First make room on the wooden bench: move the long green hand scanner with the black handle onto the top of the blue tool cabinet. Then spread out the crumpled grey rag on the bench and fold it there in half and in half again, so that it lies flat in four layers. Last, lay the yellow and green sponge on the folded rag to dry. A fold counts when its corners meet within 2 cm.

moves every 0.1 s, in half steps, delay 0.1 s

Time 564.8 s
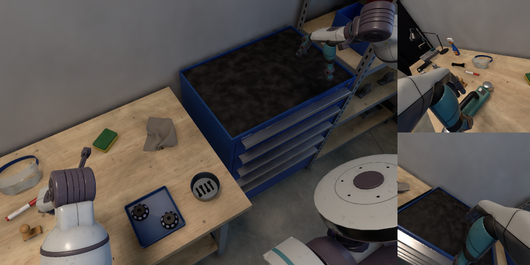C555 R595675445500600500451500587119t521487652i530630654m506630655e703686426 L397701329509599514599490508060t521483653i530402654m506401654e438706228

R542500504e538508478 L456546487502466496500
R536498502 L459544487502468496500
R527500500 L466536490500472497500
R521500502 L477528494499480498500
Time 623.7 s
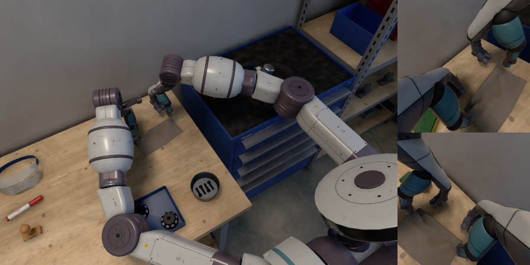C555 R454737450513598482429522567041t521528653i530588654m506589654e579693427 L422743427518593468520465408053t521478653i530405654m506404654e437718315

R555432478527500525500 L501480509512534499500i500502500m500503500
R562432473527498525500 L509482506512534499500
R563432471526498523500e600482537 L514486502512532499500e500502503
R565436471525500522500 L520488501512532499500e497504495
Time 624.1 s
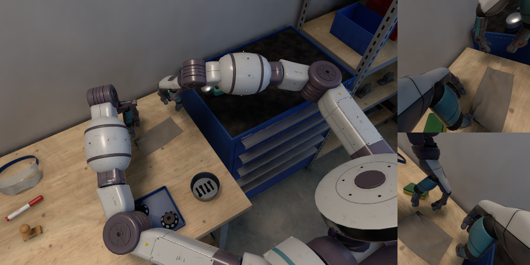C555 R465722445494600504427493568041t521528653i530588654m506589654e603687437 L423739428511596473496473404050t521478653i530406654m506407654e437718316

R574446473516500516500 L525494497512534499500e496508491
R585454475506498505500 L528498495510534498500
R593458476499498498500 L531496495510532498500
R598466475494498492500 L533498494510532498500
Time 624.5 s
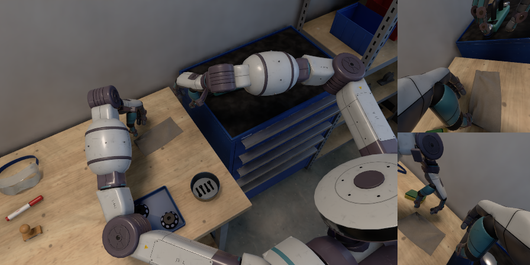C555 R483711440486598513428481566041t521528653i530588654m506589654e622683441 L429738428505598479471481406050t521478653i530407654m506407654e437721314

R599470477493498490500 L534498493510534498500
R599468477490498490500 L533498494510534498500
R602468477490498490500 L534498496512534499500
R602470477492500489500 L534498496510534498500
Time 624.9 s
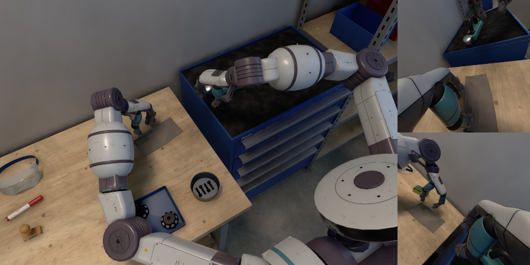C555 R505705434491599508426488566041t521528653i530588654m506589654e639680442 L436737427501599488448490416050t521478653i530407654m506407654e437724313

R602468477493500490500e576480493 L533498494510532498500
R599468477491498491500e576482490 L533498494510532498500e500506500
R599470477490498490500e574488490 L530498494510532498500
R591472480490498490500e565490488 L528498495509530499500
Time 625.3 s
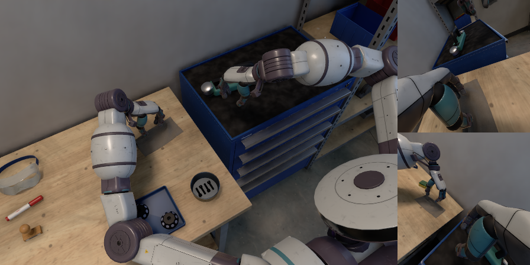C555 R527698429496600504425495566041t521528653i530588654m506589654e657677440 L443737426500600496428497431050t521478653i530407654m506407654e437726312

R570478485 L522498497506522498500
R546484489495500493500 L513502498504516499500
R523492494 L506502498
hold
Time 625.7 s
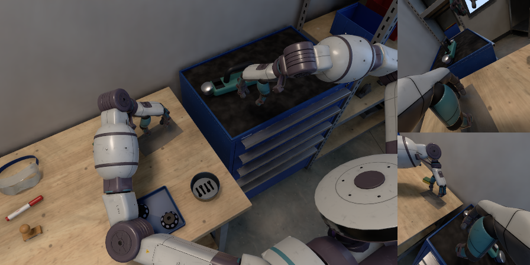C555 R539695426499600501425499566041t521528653i530588654m506589654e665676438 L447737426499600500420500440050t521478653i530407654m506407654e437727313

hold
R500500503
L500498500500498500500
L500498500500488500500
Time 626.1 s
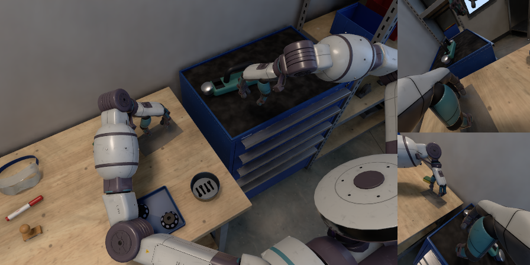C555 R539695426500600500425500566041t521528653i530588654m506589654e665676438 L446737426500600500420500440050t521478653i530407654m506407654e437727313

L500500500500476500500
L500500500500462500500
L500500500502450499500
L500500500502436499500e485498447
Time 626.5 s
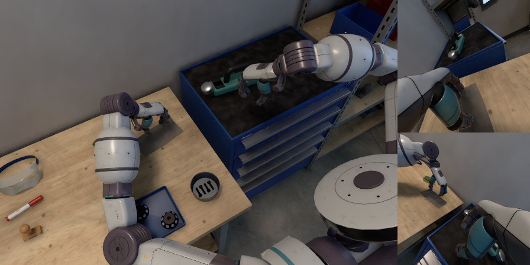C555 R539695426500600500425500566041t521528653i530588654m506589654e665676438 L446737426500600499439499420050t521478653i530407654m506407654e435728306

L500500500500426500500
L502498499501418502500
L502500499503414500500
L502500499503412500500
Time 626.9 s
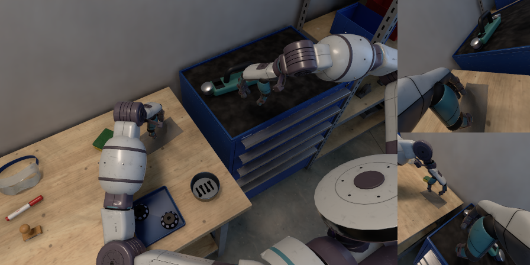C555 R539695426500600500425500566041t521528653i530588654m506589654e665676438 L446737426500600499495499400050t521478653i530407654m506407654e433727297

R500500500 L502500499501410502500
L501500502501406502500
L502500503500404503500
L502500503500404503500
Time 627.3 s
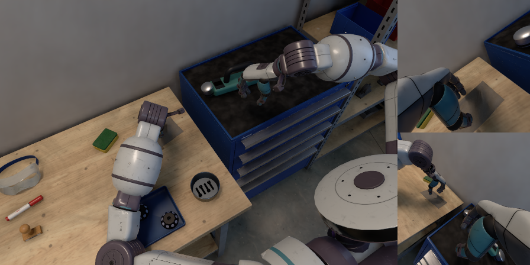C555 R539694426500600500425500566041t521528653i530588654m506589654e665676438 L446737426501600500561499421050t521478653i530407654m506407654e433726301

L501500502500406503500
L501500502497410502500e521476578
L503500500497416502500e517438569
L503498500497428502500e509402545
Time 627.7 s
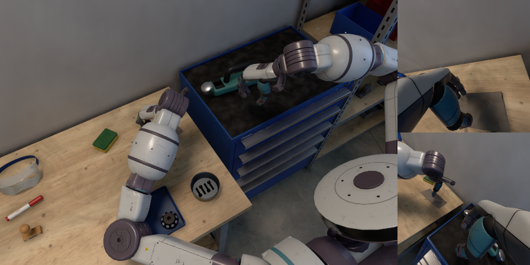C555 R538695426501600500425500566041t521528653i530588654m506589654e665676438 L446737426502600501597499476050t521478653i530407654m506407654e437720316

L500498500497442502500e508382529
L499498498497450502500e513382525
L499498498498450501500e521390529
Re500500500 L497498500498444501500e530390535
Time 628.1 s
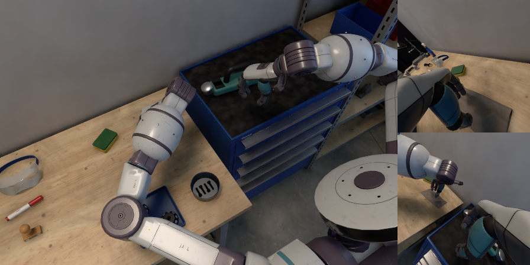C555 R539694426500600500425500566041t521528653i530588654m506589654e665676438 L447737426500600500599500517050t521478653i530407654m506407654e440696322

L497498500498444501500e536404541
L500496500498450501500e536422538
L500496500500460500500e530444528
L499498498500468500500e524460524
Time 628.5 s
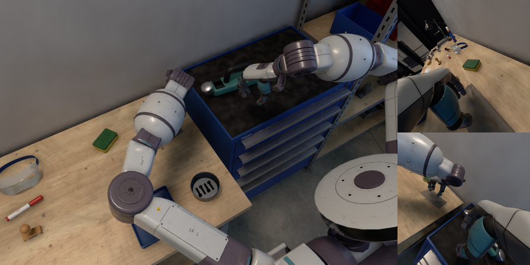C555 R539695426500600500425500566041t521528653i530588654m506589654e665676438 L446737426500600500585500552050t521478653i530407654m506407654e447679329

L497498500499480498500
hold
L500502500
hold
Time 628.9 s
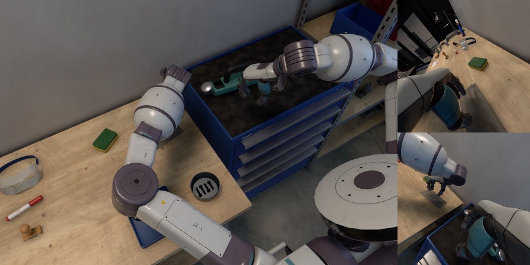C555 R539695426500600500425500566041t521528653i530588654m506589654e665676438 L446736426500600500580500560050t521478653i530407654m506407654e449677331

hold
L501512504e505492504
L497530510e511484509
L495538511e514482512
L494538509e512486514
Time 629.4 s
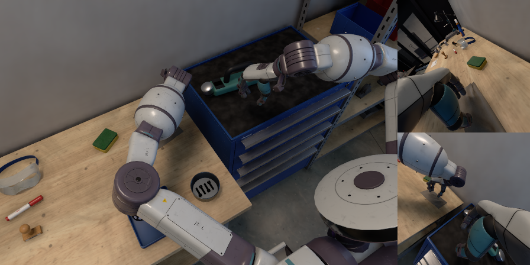C555 R539695426500600500425500566041t521528653i530588654m506589654e665676438 L446741427500600500580500559050t521478653i530407654m506407654e451674333

L496532505e509490509
L497528502
L498524501
L500524500
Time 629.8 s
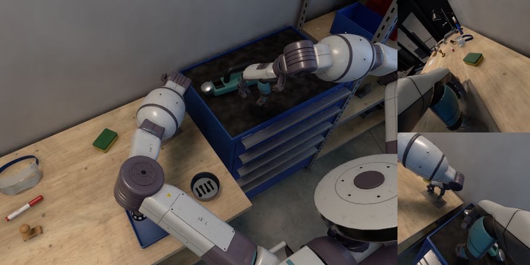C555 R539695426500600500425500566041t521528653i530588654m506589654e665676438 L445748428500600500580500559050t521478653i530407654m506407654e452674334

L500516500
hold
hold
hold
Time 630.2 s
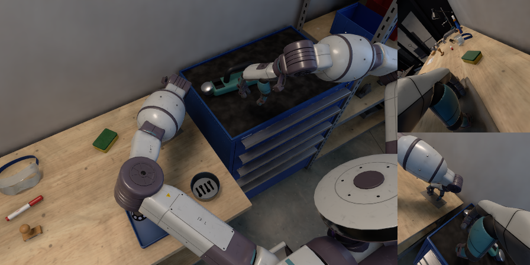C555 R539695426500600500425500566041t521528653i530588654m506589654e665676438 L445750428500600500580500559050t521478653i530407654m506407654e451676334

hold
L500504500
L500506500
L500508500t500499500
hold
Lm499499500
Li500500501
hold
Li500501501m500500501
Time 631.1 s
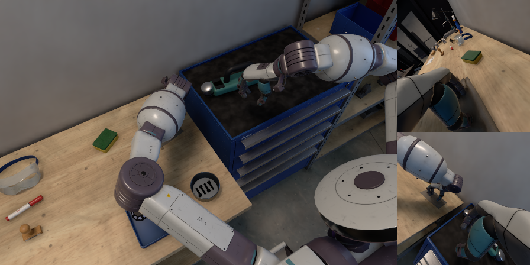C555 R539694426500600500425500566041t521528653i530588654m506589654e665676438 L445750428500600500580500560050t521477653i530407655m505406654e451676334

Li500501500
L500510500t500496500i500505500m500504500
Lt500495500i500507500m500505500
Lm500505500
L500508500t500496500i500507500m500505500
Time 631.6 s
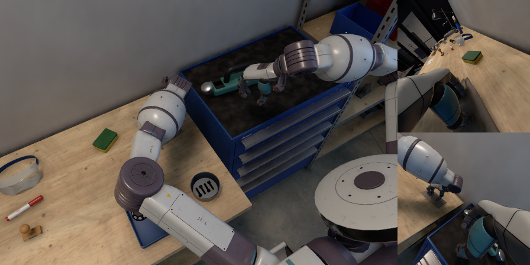C555 R539694426500600500425500566041t521528653i530588654m506589654e665676438 L445750428500600500580500560043t521474653i530411655m505411655e451676334

Lt500496500i500507499m500505500
L500510500t500496500i500507499m500505500
Lt500496500i500507500m500505500
L498508501t500495500m500505500
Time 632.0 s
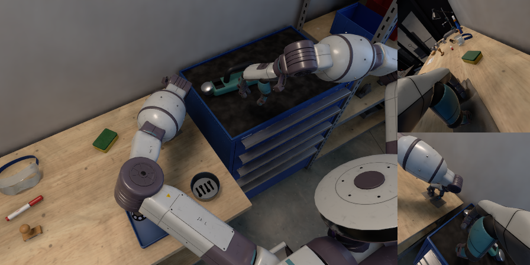C555 R539694426500600500425500566041t521528653i530588654m506589654e665676438 L445750428500600500580500560033t521472653i530419654m506417654e451676334

Lt500495500i500505500m500505500
L500510500t500495500i500506500m500505500
Lt500495500i500506500m500505500
Lt500494500i500506500m500505500
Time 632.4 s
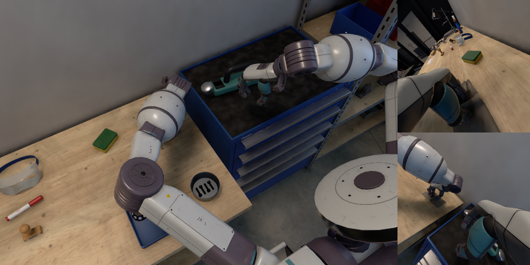C555 R539694426500600500425500566041t521528653i530588654m506589654e665676438 L445750428500600500580500560022t521467654i529425655m506423654e451676334

Lt500494500i500507500m500505500
L498508501t500494500i500506500m500505500
Lt500494500i500507500m500505500
Lt500494500i500507500m500505500
